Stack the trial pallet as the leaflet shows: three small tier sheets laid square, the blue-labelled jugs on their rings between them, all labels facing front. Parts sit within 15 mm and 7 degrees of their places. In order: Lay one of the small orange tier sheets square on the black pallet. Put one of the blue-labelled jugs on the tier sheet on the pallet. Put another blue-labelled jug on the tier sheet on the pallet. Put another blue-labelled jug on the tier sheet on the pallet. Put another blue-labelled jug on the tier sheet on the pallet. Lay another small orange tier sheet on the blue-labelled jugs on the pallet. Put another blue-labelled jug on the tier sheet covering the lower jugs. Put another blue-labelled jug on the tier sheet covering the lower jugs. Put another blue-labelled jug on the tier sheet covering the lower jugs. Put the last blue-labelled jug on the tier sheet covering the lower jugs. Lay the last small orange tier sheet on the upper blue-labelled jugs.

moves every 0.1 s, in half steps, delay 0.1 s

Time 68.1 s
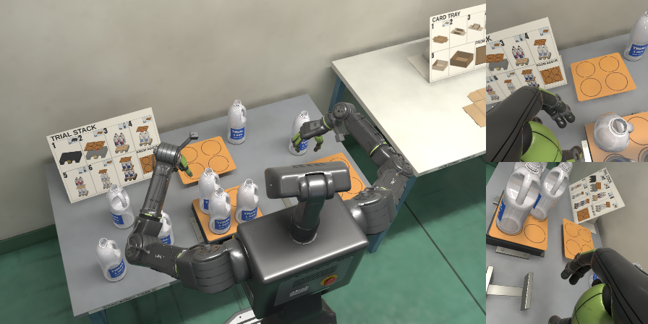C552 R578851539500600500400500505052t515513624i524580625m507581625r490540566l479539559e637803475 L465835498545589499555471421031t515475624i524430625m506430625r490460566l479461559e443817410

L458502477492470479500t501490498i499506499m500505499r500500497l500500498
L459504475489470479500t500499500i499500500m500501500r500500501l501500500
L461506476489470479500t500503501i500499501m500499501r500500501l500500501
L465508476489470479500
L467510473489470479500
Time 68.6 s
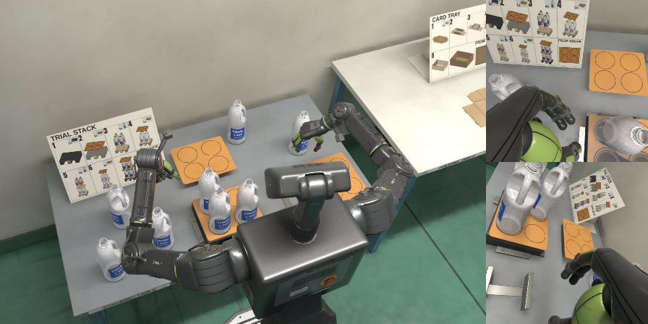C552 R578851539500600500400500505052t515513624i524580625m507581625r490540566l479539559e637803475 L455836492561579506567453442026t515473624i523432625m506432625r490460566l479461559e441818404

L467512470489470479500t500502500
L468514468489470479500
L470514469488470478500
L470516469488470481500
L471516470488468481500
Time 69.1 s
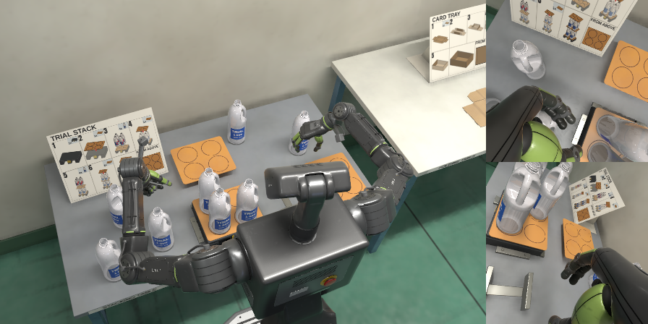C552 R578851539500600500400500505052t515513624i524580625m507581625r490540566l479539559e637803475 L447840485572567518569435468029t515475624i524432626m506431626r490460566l479461560e440820398

L471516470488468481500
L471516470488470481500
L471514470488470481500
L471514470488468481500
L472514473490468482500
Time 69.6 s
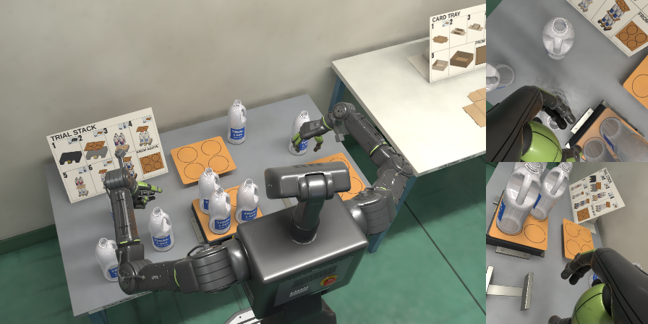C552 R578851539500600500400500505052t515513624i524580625m507581625r490540566l479539559e637803475 L439844478576557533561421496029t515475624i524432626m506431626r490460566l479461560e440823393

L475514473490468482500
L477514472488468481500
L477512472488470481500e498500485
L478512475489474484500e492496483
L481510481491480488500e489492484
